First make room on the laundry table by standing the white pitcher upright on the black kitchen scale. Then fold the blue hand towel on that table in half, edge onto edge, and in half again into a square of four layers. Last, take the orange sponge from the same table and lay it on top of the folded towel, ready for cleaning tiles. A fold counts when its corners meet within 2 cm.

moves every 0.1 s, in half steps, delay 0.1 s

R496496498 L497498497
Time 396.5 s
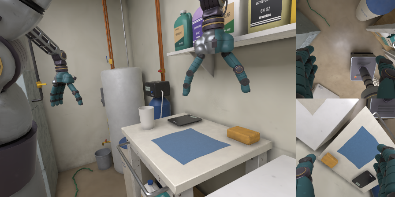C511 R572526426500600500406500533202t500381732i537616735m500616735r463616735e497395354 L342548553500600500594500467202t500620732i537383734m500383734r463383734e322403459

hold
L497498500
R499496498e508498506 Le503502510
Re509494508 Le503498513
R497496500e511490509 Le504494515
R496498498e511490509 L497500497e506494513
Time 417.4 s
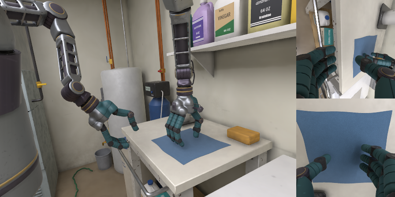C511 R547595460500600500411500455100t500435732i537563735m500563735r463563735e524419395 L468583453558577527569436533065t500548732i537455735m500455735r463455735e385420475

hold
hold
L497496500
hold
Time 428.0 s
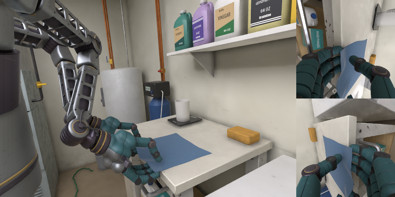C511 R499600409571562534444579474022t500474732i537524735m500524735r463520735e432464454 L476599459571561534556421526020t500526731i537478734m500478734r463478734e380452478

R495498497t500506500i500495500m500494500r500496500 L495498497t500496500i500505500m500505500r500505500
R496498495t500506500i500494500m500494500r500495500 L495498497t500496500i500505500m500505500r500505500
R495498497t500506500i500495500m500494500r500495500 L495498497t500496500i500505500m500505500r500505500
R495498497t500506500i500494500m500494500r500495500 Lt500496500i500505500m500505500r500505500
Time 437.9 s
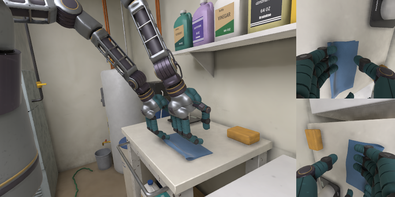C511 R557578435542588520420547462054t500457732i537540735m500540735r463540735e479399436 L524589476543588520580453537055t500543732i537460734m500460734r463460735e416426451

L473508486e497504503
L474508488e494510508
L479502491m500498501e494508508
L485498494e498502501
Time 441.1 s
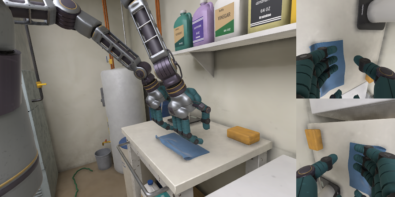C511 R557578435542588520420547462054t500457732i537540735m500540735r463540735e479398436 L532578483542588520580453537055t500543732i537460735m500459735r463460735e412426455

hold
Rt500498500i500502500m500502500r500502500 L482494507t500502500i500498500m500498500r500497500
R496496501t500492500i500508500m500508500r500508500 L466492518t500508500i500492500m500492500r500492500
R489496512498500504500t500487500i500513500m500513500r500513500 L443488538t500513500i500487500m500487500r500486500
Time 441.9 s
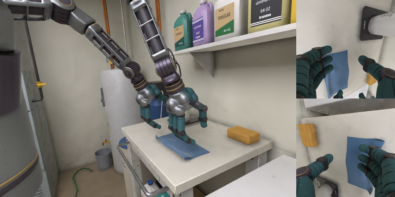C511 R552579443535592517417539461088t500441732i537557735m500557735r463557735e481395433 L515575495543588520580453537094t500562732i537440735m500439735r463440735e404418461

R454502591488500526500 L417492559t500520500i500481500m500481500r500481500e442494543
R455502590491500526500 L421500564t500515500i500486500m500486500r500486500e433512551
R454500591492500528500 L426502570498500501500e430524553
R454500588492500528500 L430510572t500504499e424540556
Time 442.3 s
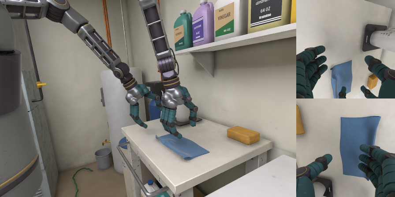C511 R541581464516599505411517458092t500439732i537559735m500559735r463559735e497394420 L497575511543588521579453538137t500584733i537418735m500419735r463419735e390413471

R452504589493500529500 L437510568e426546552
R453512587493500529500e543592492 L451508551e440544540
R459520579495500525500 L469502531t500501500e459534526
R465530558499500517500 L486500512e482524513
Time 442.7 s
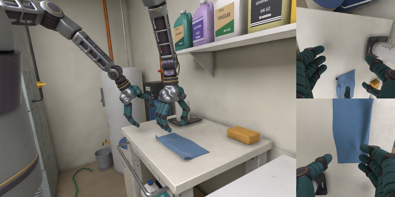C511 R532583482497600496409496458092t500439732i537559735m500559735r463559735e504410419 L487577522543588520580453538139t500585732i537418735m500418735r463418735e378419479

R477538535 L496498501e494518505
R484540521 Le501514502
R487538513 L496496495
R491528511
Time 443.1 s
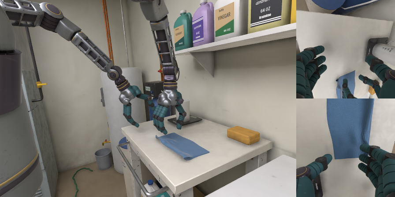C511 R528592488493600496410492458092t500439732i537559735m500559735r463559735e504421422 L487577523543588520580453538140t500586732i537418735m500418735r463418735e378419479

R494518508
hold
hold
R497496497 L496496495
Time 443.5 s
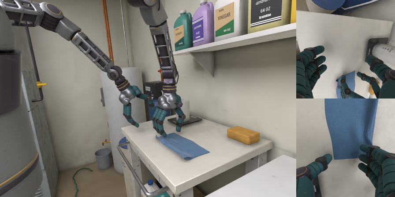C511 R528595489494600497410493458092t500439732i537559735m500559735r463559735e503423423 L487577523542588520580453538140t500586732i537418735m500418735r463418735e378419479

hold
hold
hold
R499496498
R500498500 L497496497
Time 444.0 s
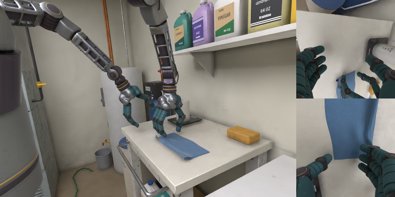C511 R528595489494600497409493458092t500439732i537559735m500559735r463559735e503423423 L487577523542588520580453538140t500586732i537418735m500418735r463418735e378419479

hold
hold
hold
hold
R499500498
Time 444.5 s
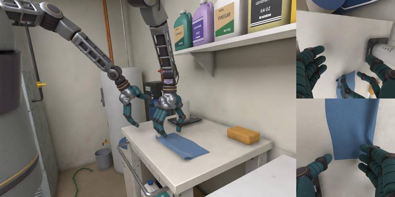C511 R528595489494600497410493458092t500439732i537559735m500559735r463559735e503424423 L487577523542588520580453538140t500586732i537418735m500418735r463418735e378419479

R497508497
R496512498 L497496497
R496512498
R496508498
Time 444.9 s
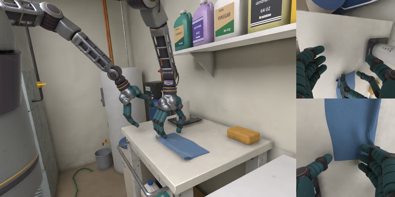C511 R528597489494600497409494458091t500439732i537559735m500559735r463559735e503425423 L487577523543588520580453538140t500586732i537418735m500418735r463418735e378419479

R495504497t500498500
R496500498t500497500
hold
hold
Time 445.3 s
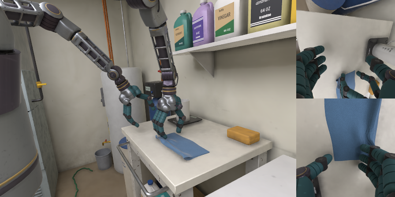C511 R528598489495600498409495458091t500439731i537559735m500559735r463559735e503425424 L487577523542588520580453538140t500586732i537418735m500418735r463418735e378419479

Rt500497501
hold
R497502497t500496501
hold
hold
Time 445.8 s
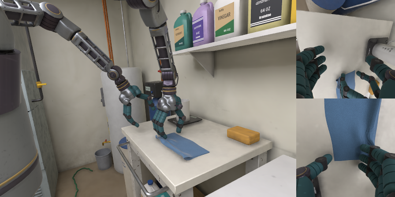C511 R528597489495600498409495458092t500439732i537559735m500559735r463559735e503425424 L487577523543588520580453538140t500586732i537418735m500418735r463418735e378419479

R496500498498498501500t500501500i500499500m500499500r500499500
R495500497t500505500i500497500m500497500r500497500
R495500497500500500500t500509499i500495499m500495499r500495499
R491500495500500500500t500513498i500493499m500493499r500493499
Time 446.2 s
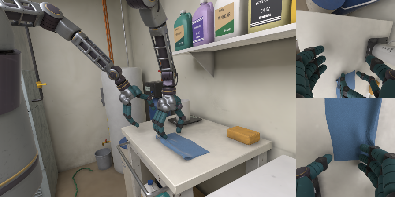C511 R528598489496600498409496458087t500441732i537557735m500557735r463556735e503424424 L487577523542588520580453538140t500586732i537418735m500418735r463418735e378419479

R489498493500498500500i500494499
R489498496500498497500t500511499i500493500m500493500r500493500
R493498498t500495502i500501501m500501501r500501501
R494498500
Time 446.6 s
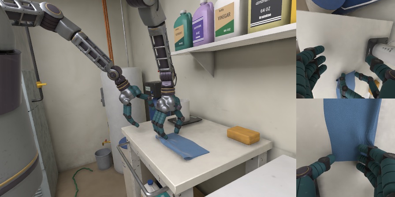C511 R527598489498600499410497457070t500453730i537550734m500550734r463550734e502423424 L487577523542588520580453538140t500586732i537418735m500418735r463418735e378419479

hold
R497502497t500494501m500503501
Rt500495500m500503500
Rt500494501
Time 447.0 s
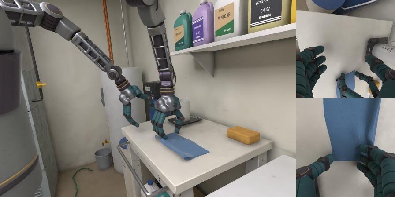C511 R527598489498600499410498457077t500447732i537553735m500552735r463553735e502423425 L487577523543588520580453538140t500586732i537418735m500418735r463418735e378419479

hold
Rt500495501
hold
Rt500499500i500499500m500501500r500499500
R496500495t500505499i500497499m500498499r500497499
R495500494t500508499i500495499m500496500r500495499
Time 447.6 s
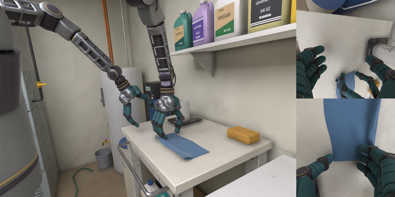C511 R527598489498600499410498457081t500445732i537553735m500554734r463553735e501422425 L487577523543588520580453538140t500586732i537418735m500418735r463418735e378419479

R492500494t500513498i500494499m500494500r500494499
R491500495t500510499
R491500495t500510498i500494499m500493499r500494499
R493500495t500509499i500493500m500493500r500493500
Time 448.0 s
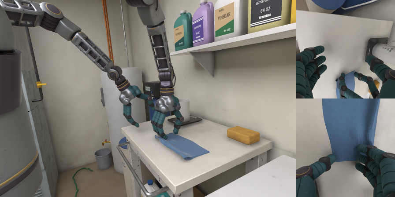C511 R526598488498600499410497457065t500455730i537547734m500549734r463547734e501422425 L487577523543588520580453538140t500586732i537418735m500418735r463418735e378419479

R493500495t500508499i500493500m500493500r500493500
R493500495i500494500m500494500r500495500
Rt500502500m500495500r500496500
Rt500500501
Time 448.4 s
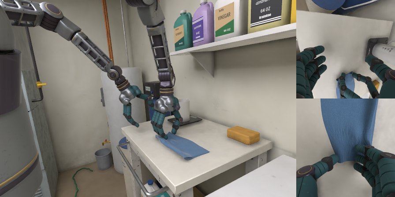C511 R525598488497600498410497457052t500463729i537540734m500543734r463540734e501422425 L487577523543588520580453538140t500586732i537418735m500418735r463418735e378419479

Rt500498502
Ri500500501m500499501r500500501
hold
Ri500499501m500499501
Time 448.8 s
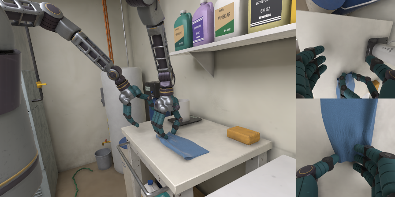C511 R525598488497600498410497457049t500463730i537539734m500541734r463538734e501422425 L487577523543588520580453538140t500586732i537418735m500418735r463418735e378419479

Rt500497501r500499500
R497500497502500499500i500499500
R496498495503500495500t500495501i500501500m500501500r500501500
R495498494505500491500t500496501m500499500
R493496495505500488500t500497501
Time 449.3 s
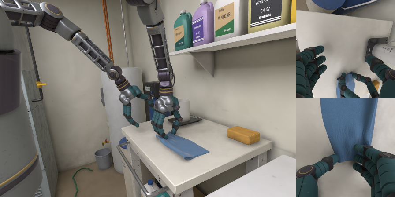C511 R525598488498600499410498457051t500461731i537538735m500540734r463538734e501421425 L487577523542588520580453538140t500586732i537418735m500418735r463418735e378419479

R493496495504500489500t500501500i500498500m500497501r500498500
R493498495t500504499m500500501
R493500495t500509498i500495499m500498500r500495499
R493500495t500513496i500493498m500496499r500494498
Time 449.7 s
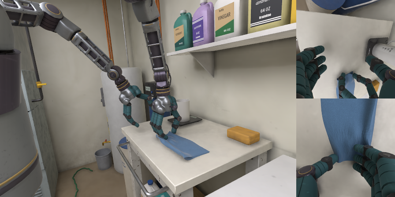C511 R524597487504600502410505457049t500460731i537537735m500538734r463537734e497416428 L487577523543588520580453538140t500586732i537418735m500418735r463418735e378419479

R493500495500500500500t500511497m500496499r500494498
R496500498498500504500t500508498i500495499m500496500r500495499
R497500500497500505500t500505500i500496500m500496500r500496500
R500500500495500507500t500502500
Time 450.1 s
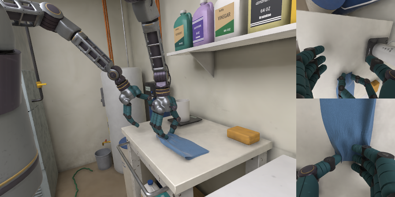C511 R523598487503600502410504457035t500471728i537531733m500534733r463532733e498417428 L487577523543588520580453538140t500586732i537418735m500418735r463418735e378419479

R500500500497500505500t500499502i500499501m500499501r500499501
R500498500500500503500t500497502
Rt500497502
Rt500497502r500500501
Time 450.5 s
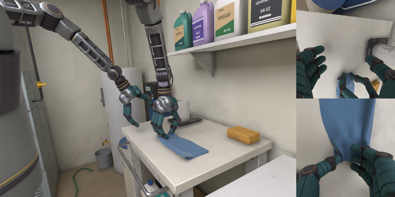C511 R524598487499600499410499457032t500472730i537529734m500532733r463530733e500420426 L487577523543588520580453538140t500586732i537418735m500418735r463418735e378419479

hold
Rt500498501
hold
R499498498501500502500i500500501
R500498500497500505500t500498501
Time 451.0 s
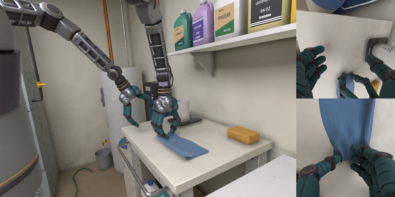C511 R524598487499600499410499457034t500470731i537529734m500532734r463530734e500420425 L487577523543588520580453538140t500586732i537418735m500418735r463418735e378419479

R503496500496500508500
R501496502496500511500
R502498499498500510500
R499500498
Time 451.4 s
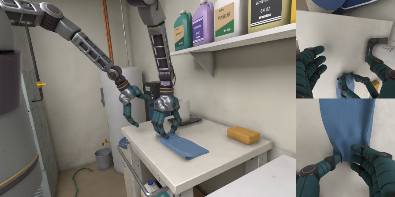C511 R524598487494600497410494457035t500469731i537529735m500533734r463530734e503423424 L487577523543588520580453538140t500586732i537418735m500418735r463418735e378419479

R495500497498500501500
R492500496t500495501i500503500m500502501r500503501
R491498495t500494501i500505500r500505501
R489498493t500488501i500511500m500508500r500511500
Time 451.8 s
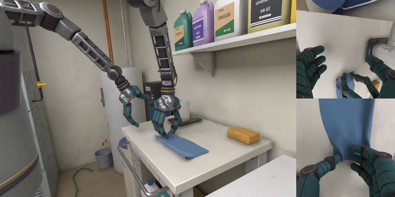C511 R524597487492600496410491458037t500468731i537530735m500533735r463531735e503424423 L487577523543588520580453538140t500586732i537418735m500418735r463418735e378419479

R489498493t500494501i500504500m500502500r500504500
R491498495t500489501i500507500m500506500r500507500
R491500495t500493500i500502500m500501500r500502500
R491500495t500486500i500507500m500507500r500507500
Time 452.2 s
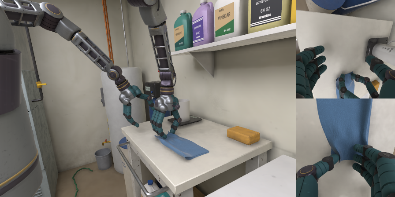C511 R523597487492600496410492458048t500462732i537537735m500538735r463538735e503423423 L487577523542588520580453538140t500586732i537418735m500418735r463418735e378419479

R491498495t500491500i500503500m500503500r500502500
R491498495t500486501i500507500m500508500r500507500
R492498494t500486501i500507500m500508500r500508500
Rt500486501i500507500m500507500
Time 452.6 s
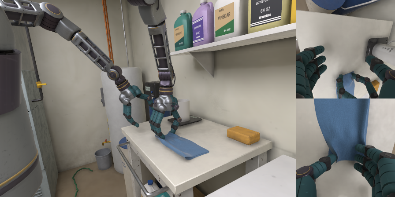C511 R521597486492600496410492458062t500452731i537543735m500543735r463543735e503422423 L487577523542588520580453538140t500586732i537418735m500418735r463418735e378419479

hold
hold
Rt500495500i500499500m500499500r500499500
Rt500505499i500496499m500496499r500496499
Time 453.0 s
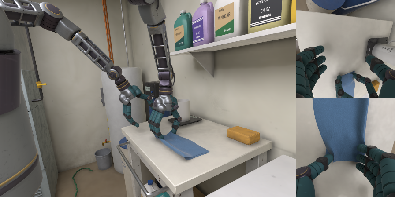C511 R521597486493600496410492458080t500442732i537550735m500550735r463550735e503421423 L487577523543588520580453538140t500586732i537418735m500418735r463418735e378419479

Rt500511499i500493499m500494499r500493499
Rt500515499i500493499m500493499r500493499
Rt500513498i500494499m500494499r500494499
R496498498t500498501i500506500m500505500r500505500
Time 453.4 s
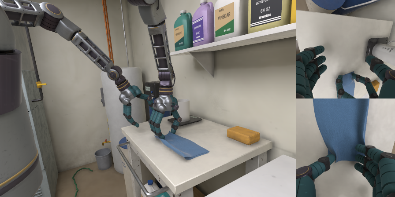C511 R521597486492600496410491458061t500454730i537542734m500543734r463543734e503422423 L487577523542588520580453538140t500586732i537418735m500418735r463418735e378419479

Rt500493502i500507501m500507501
Rt500490503r500507501
Rt500491502
Rt500492501
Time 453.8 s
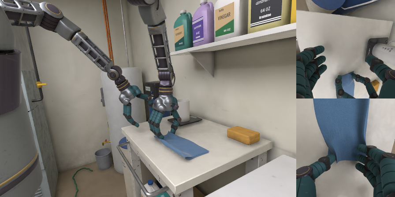C511 R521597486492600496410491458072t500449732i537549735m500549735r463549735e503422423 L487577523543588520580453538140t500586732i537418735m500418735r463418735e378419479

Ri500501500
hold
Rt500496501
R496496498500500500500
R496496498502500496500t500497501
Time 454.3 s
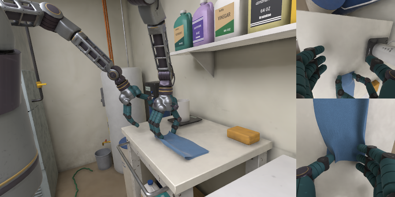C511 R521597486493600496410492458075t500446732i537550735m500549735r463549735e503422423 L487577523543588520580453538140t500586732i537418735m500418735r463418735e378419479

R497496497503500495500
R495494497505500491500t500499500
R493490495505500488500t500501500
R489486496507500484500t500503499
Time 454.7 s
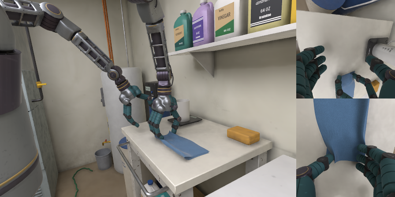C511 R521597486497600499409497458078t500444733i537550735m500549735r463549735e501418425 L487577523542588520580453538140t500586732i537418735m500418735r463418735e378419479

R492486496507500481500
R489486496508500478500t500503499
R491488495506500479500
R491488495506500482500
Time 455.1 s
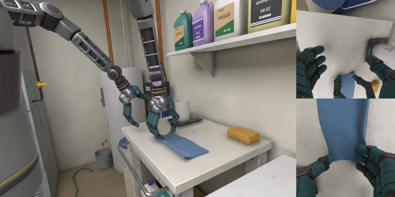C511 R520595485511599506410513458075t500446732i537550735m500549735r463550735e486407435 L487577523542588520580453538140t500586732i537418735m500418735r463418735e378419479

R495488497504498486500t500501500
hold
R499494498499500496500
hold
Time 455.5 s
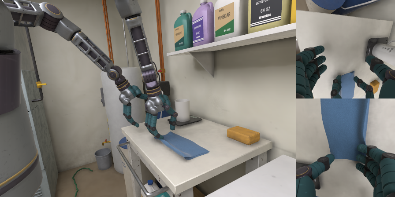C511 R519594485518598510412521458074t500447732i537550735m500550735r463550735e478405439 L487577523543588520580453538140t500586732i537418735m500418735r463418735e378419479

L497496497
R496496498
hold
hold
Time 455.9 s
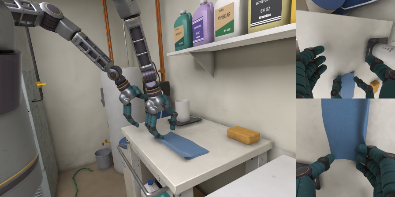C511 R519594485519598509412521458074t500447732i537550735m500550735r463550735e476406440 L487577523542588520580453538140t500586732i537418735m500418735r463418735e378419479

hold
R497484497
R499470493
R503450487
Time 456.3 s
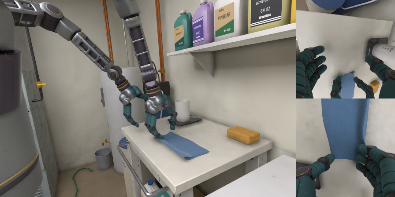C511 R520592485519598509412521458074t500447732i537550735m500550735r463550735e476405440 L488577523542588520580453538140t500586732i537418735m500418735r463418735e378419479

R508442478498498501500t500502500i500497500m500497500r500497500
R525454461495488507500t500508500i500491500m500491500r500491500e566470448
R542474441492478512500t500512500i500488500m500489500r500488500
R553492429490472516500t500501500i500499500m500499500r500499500
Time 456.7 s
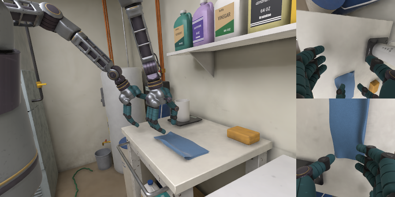C511 R524583477516598507415517451061t500453732i537543735m500543735r463542735e486395430 L487577523543588520580453538140t500586732i537418735m500418735r463418735e378419479

R555500428489470517500t500505499i500498499m500498499r500498499 L499498496
R553506429490470516500t500502500i500497500m500497500r500497500
R550516432493472516500t500503500i500497500m500498500r500497500 L495496497
R542530441494476515500t500506499i500496500m500497500r500496500
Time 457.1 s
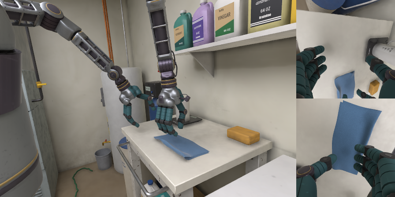C511 R535585463505600501427504432055t500457731i537539734m500540734r463539734e509400410 L487577523542588520580453538140t500586732i537418735m500418735r463418735e378419479

R524546464495486509500t500500501i500499500m500500501r500499500
R507548486t500501500m500499500
R496536498502502499500t500504499i500497499m500497499r500497499
R497520497t500500501i500500501m500499500r500501500
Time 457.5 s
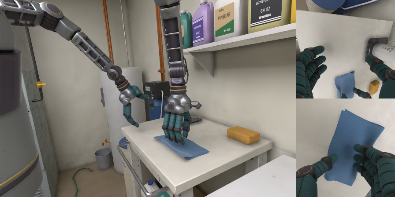C511 R539594458499600498431498428053t500458732i537539734m500539735r463538734e515409405 L487577523543588520580453538140t500586732i537418735m500418735r463418735e378419479

R496506498t500504500i500498500m500497500r500498500
Rt500499501i500501501m500501501r500501501 L496494495
Rm500499500 L499496496
Rt500499500m500501500
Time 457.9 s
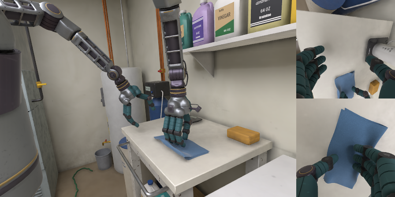C511 R539596458500600500431500428049t500460732i537538735m500538735r463538735e516411406 L487577523543588520580453538140t500586732i537418735m500418735r463418735e378419479

hold
hold
R497498497
R497502497
R499504498
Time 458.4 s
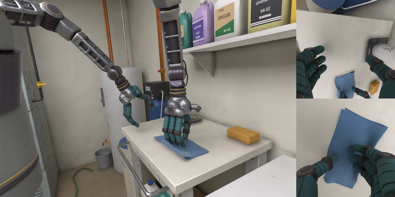C511 R539596458500600500431500428050t500460732i537538735m500538735r463538735e515411406 L487577523542588520580453538140t500586732i537418735m500418735r463418735e378419479

R497506500
R497504500 L496496498
R497504500
R497504500
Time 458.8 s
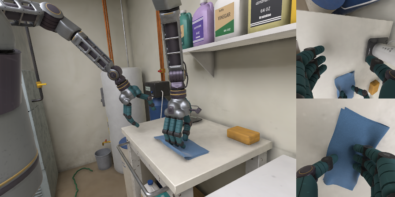C511 R539598458500600499431500428050t500460732i537538735m500538735r463538735e516413406 L487577523542588520580453538140t500586732i537418735m500418735r463418735e378419479

R497506497
R495506497500504500500i500500499m500499500r500499500
R493504495500510500500
R488504492500522500500
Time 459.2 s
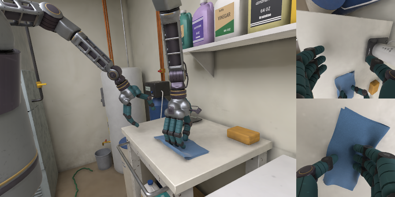C511 R539598458500600500429500429050t500460732i537538734m500538735r463538735e516414406 L487577523543588520580453538140t500586732i537418735m500418735r463418735e378419479

R481506487500530500500
R477506485499536498500
R476504484499538498500m500501500
R477504485497538500500t500500501i500501501m500502501
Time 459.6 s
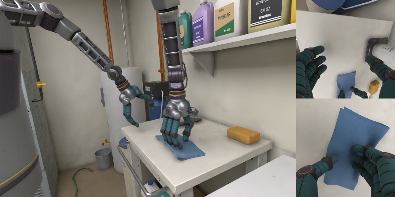C511 R537598457500600500417500444048t500459732i537537734m500536734r463536734e514412408 L487577523542588520580453538140t500586732i537418735m500418735r463418735e378419479

R479504484497538500500m500503501r500502501
R477504485498538501500r500503501
R477506485498538501500
R476506484498538501500m500503501
